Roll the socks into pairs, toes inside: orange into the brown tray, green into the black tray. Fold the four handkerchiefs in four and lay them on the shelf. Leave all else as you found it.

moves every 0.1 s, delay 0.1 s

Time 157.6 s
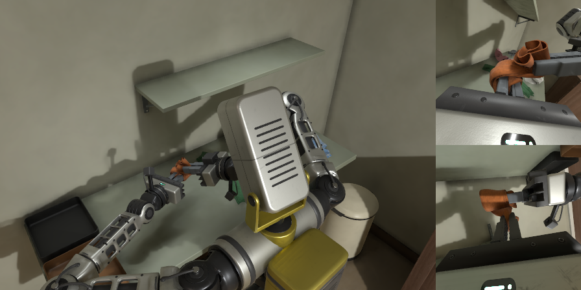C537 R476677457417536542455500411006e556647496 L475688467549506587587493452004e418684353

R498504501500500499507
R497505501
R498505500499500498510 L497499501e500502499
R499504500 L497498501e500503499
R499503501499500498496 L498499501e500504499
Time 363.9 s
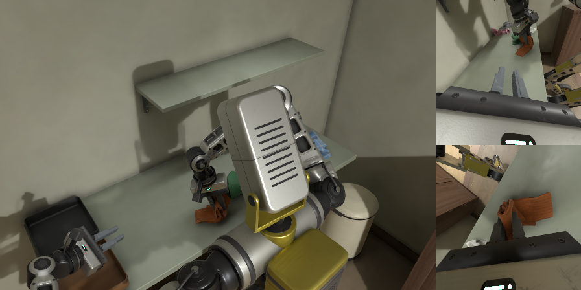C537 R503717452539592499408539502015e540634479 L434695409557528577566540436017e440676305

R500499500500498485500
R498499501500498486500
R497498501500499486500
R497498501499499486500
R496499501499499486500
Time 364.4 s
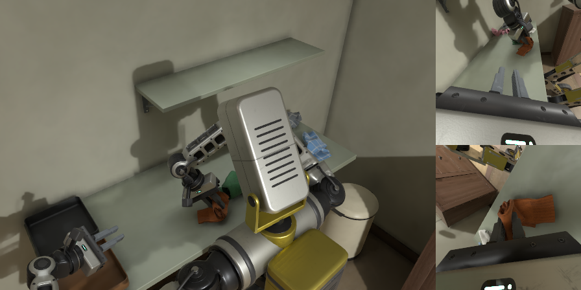C537 R502716452563578500422563500015e528641475 L434695409557528577566541436017e440676305

R495500500500499486500
R492502500501498487500
R490504500500499488500
R490505501500499490500
R490506501500499492500
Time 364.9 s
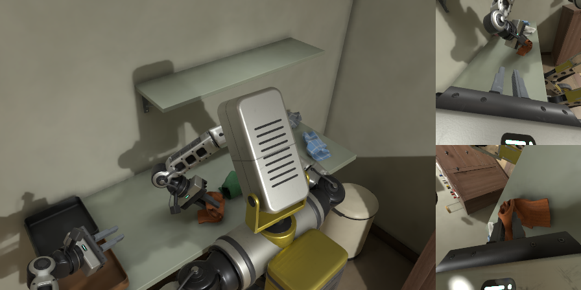C537 R498717453580560501440580499015e516652469 L434695409557528577566540436017e440676305

R491507500500499495500e486514488
R491508499e490510490
R493507499500500499500e494507492
R495506501e495505493
hold
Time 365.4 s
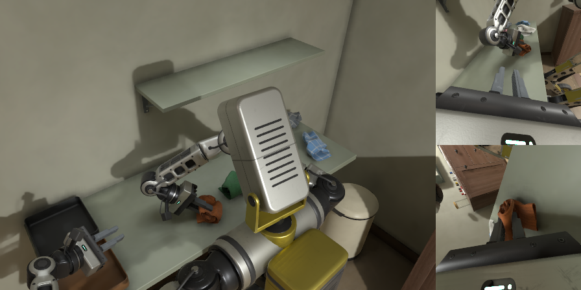C537 R494721452583556502444583498015e511658463 L434695409557528577566540436017e440676305

R499501500
hold
hold
R500502500501500500490
R500503500
R499503500500500500493
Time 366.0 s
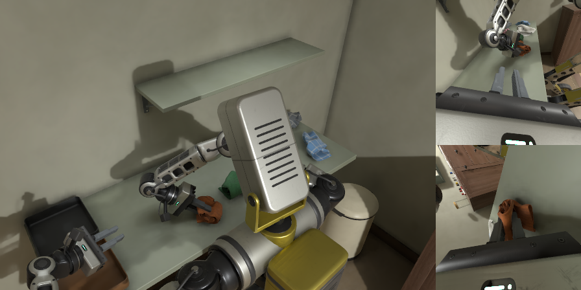C537 R493722452583556502444583499012e511658463 L434695409557528577566541436017e440676305

R499503500500500500509
R500501500
R501498500500500499506
R502497500
R502497500500500500505
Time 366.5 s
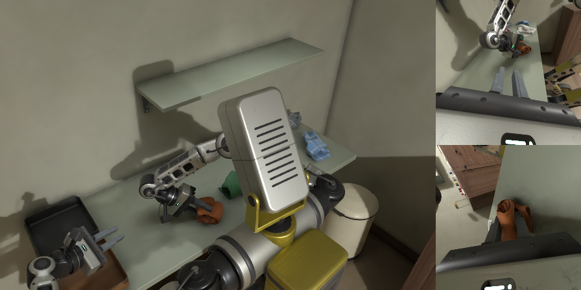C537 R493722452583556502444583499027e511659463 L434695409557528577566541436017e440676305

R502497500
hold
R501499500
R500498500
R495495500500500503500
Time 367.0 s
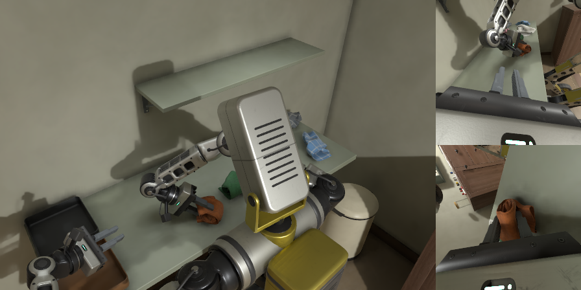C537 R494721452583556502444583499032e511657463 L434695409557528577566541436017e440676305

R489492500500500507503e504497505
R487491500500501508500
R488491500500501508500
R488490500500500508500
R488490500500500508503
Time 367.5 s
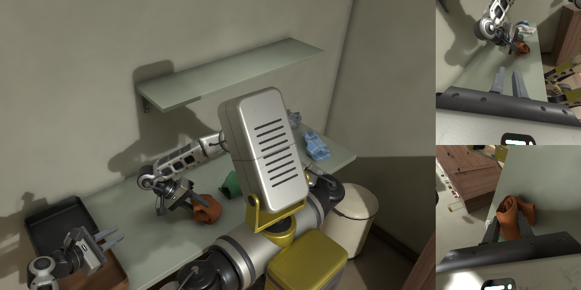C537 R488716452575566502434575499035e513654464 L434695409557528577566541436017e440676305

R487490500500500508500
R488491500500500507500
R493495500500500504500
hold
hold
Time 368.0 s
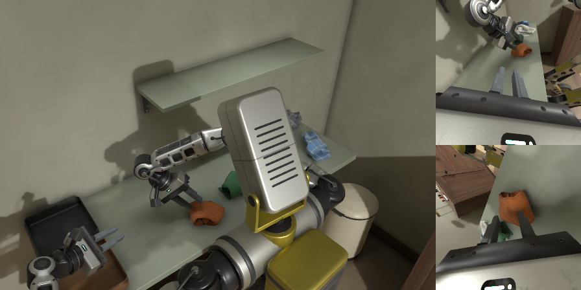C537 R483712452567574502426567499038e514651464 L434695409557528577566541436017e440676305

hold
hold
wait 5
R500499500500500501500
R502498500500501503500
R505497500500502506500
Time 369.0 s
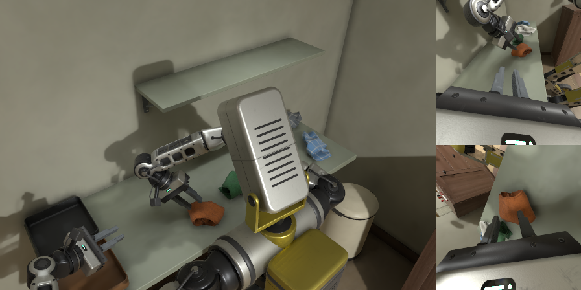C537 R483712452566575501425566499038e515650465 L434695409557528577566541436017e440676305

R508496500500503510500
R510495500501504513500
R511495500501504514500
R510495500501504514500e529476513
R510497500500505514500e529478511
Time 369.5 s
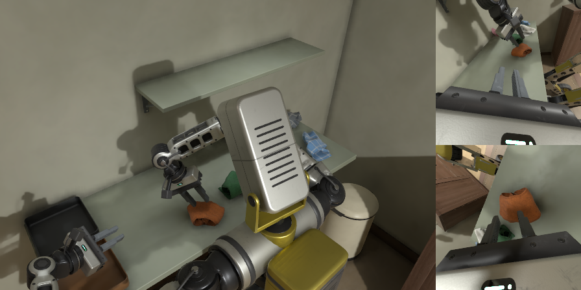C537 R488710452546589499411546506038e529638473 L434695409557528577566541436017e440676305

R510498499500505513500e529482511
R510500499501505513500
R511501499502505513503
R512502499503506513500
R512502499503507513500
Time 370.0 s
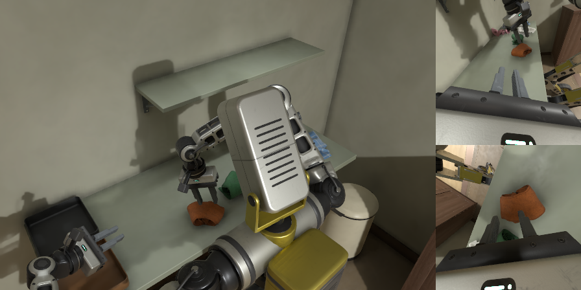C537 R495710452521598498404521516041e545629478 L434695409557528577566540436017e440676305

R512504499503507512500
R511505499503507512500
R509505499503507512500
R508506499502507512500
R507508499502505510500
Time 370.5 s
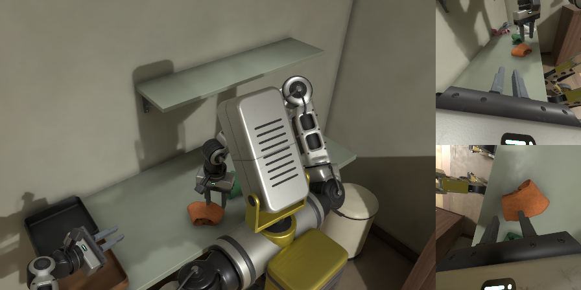C537 R500713451497600501405497530041e558623479 L434695409557528577566541436017e440676305

R506510499502502508500
R504513498502500506500e502494493
R503515499501500504500
R501515499501500502500
R500515500
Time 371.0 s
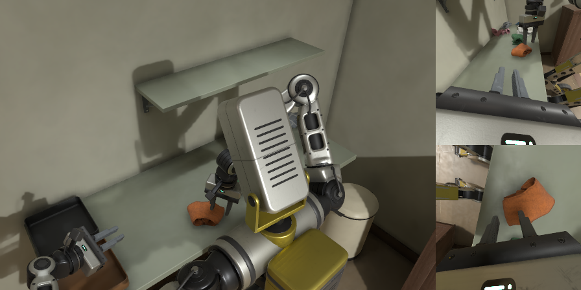C537 R502720451487599504406486531041e559621476 L434695409557528577566541436017e440676305

R500516500
R500515500
R500512500
R500509500
hold
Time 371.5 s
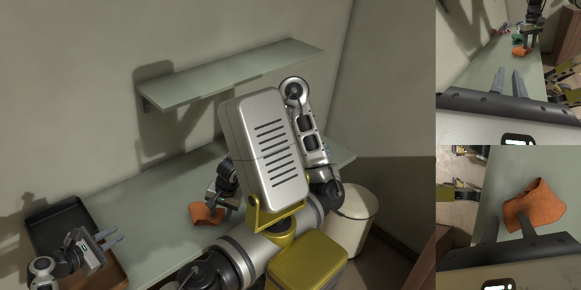C537 R502727451487599505406486531041e553622476 L434695409557528577566541436017e440676305

hold
R501501500
hold
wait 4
R500501500500500500495
R499501501
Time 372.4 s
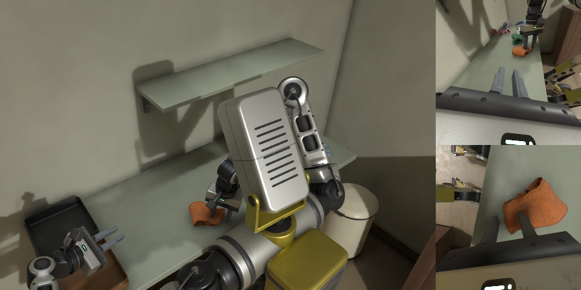C537 R502727451486599505406486531041e553622476 L434695409557528577566541436017e440676305

R499501501500500500494
R498501501
R498501501500500499494
R498501501
R498501500500500500495
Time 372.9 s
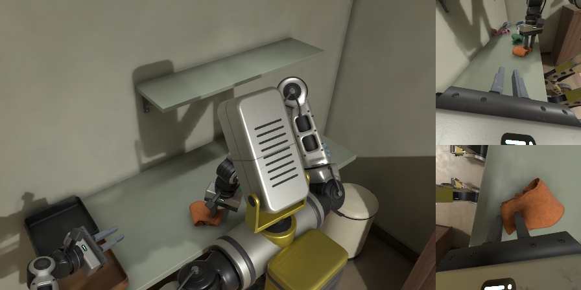C537 R501727451486599505406486531026e553623476 L434695409557528577566541436017e440676305

R498501501
R498502501500500499494
R498502501
R498501501500500500495
R498501501
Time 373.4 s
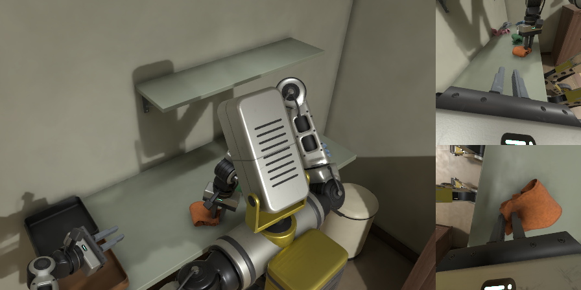C537 R500727451486599505406485531012e552623476 L434695409557528577566541436017e440676305

R498502501500500500496
R497501501
R497502501
R497502501
R498501501
